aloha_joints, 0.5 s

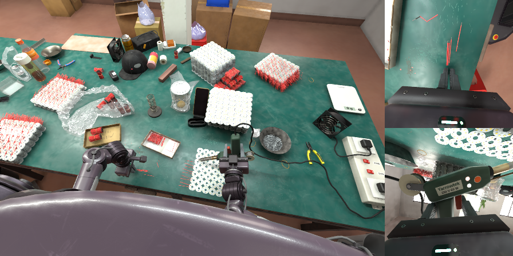R joints 11 26 -81 81 66 -17 21, 479 -94 884, 97 3 -23, -10 96 -27, 54. L joints -17 13 17 88 -50 -67 130, 323 349 763, 1 0 -100, -100 -8 -1, 5. Torso joints 870. Base. Head 12 58. Camera 121 15 1567, 52 11 -85, 21 -98 0
[-0.292, 0.231, 0.302, 1.541, -0.880, -1.178, 2.262, 0.04, 0.190, 0.446, -1.416, 1.411, 1.146, -0.296, 0.363, 0.49, 0.870, 0.000, 0.000, 0.000, 0.210, 1.011]

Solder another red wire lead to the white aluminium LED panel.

[-0.293, 0.231, 0.276, 1.541, -0.853, -1.176, 2.260, 0.07, 0.191, 0.446, -1.416, 1.412, 1.145, -0.296, 0.361, 0.41, 0.870, 0.000, 0.000, 0.000, 0.208, 1.010]
